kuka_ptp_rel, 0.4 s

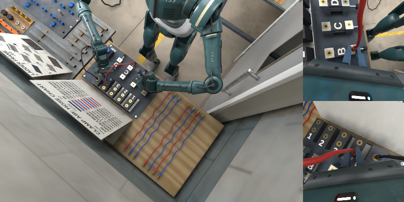R joints 64 36 -87 96 48 -46 31, 540 -58 79, 48 40 -78, 64 -77 1, 14. L joints 64 45 -91 101 103 -55 -65, 380 76 63, -20 -57 -79, -94 34 0, 14. Torso joints 486. Base. Camera 640 366 1208, -15 -12 -98, -62 79 0

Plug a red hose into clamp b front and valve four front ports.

R: PTP_REL {A1 0.21, A2 0.23, A3 0.27, A4 0.59, A5 0.17, A6 -0.33, A7 0.20}
R: GRIP(29.2)
L: PTP_REL {A1 0.52, A2 0.27, A3 0.07, A4 0.81, A5 -0.22, A6 -0.43, A7 0.78}
L: GRIP(29.1)
